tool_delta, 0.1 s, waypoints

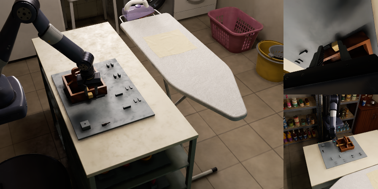R -272 1100 1339, -1 98 19, -99 2 -15, 38. Base. Camera 1198, -1 64 77, 100 2 0

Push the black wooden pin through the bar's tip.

R518496499504499515500 B500501500
